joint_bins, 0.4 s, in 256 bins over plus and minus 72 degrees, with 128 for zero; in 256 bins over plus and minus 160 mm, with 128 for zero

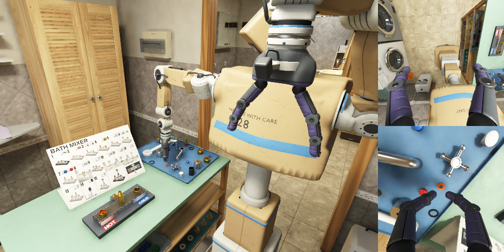R joints 60 103 -147 103 -3 -7 47, -20 -570 60, 0 0 -100, 84 54 0, 17, tips 0 -17 146, 0 17 147. L joints 157 -11 -147 67 -56 85 -111, 386 120 594, 2 0 -100, 0 -100 0, 126, tips 0 75 146, 0 -74 147. Torso joints 668. Base. Camera 739 219 759, -71 -57 -40, -63 77 1

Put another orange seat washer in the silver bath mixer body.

122 122 127 125 135 129 132 35 128 128 128 128 128 128 128 128 129 129 128 128 128 255 128 128 128 128 128 128 128 128 128 128
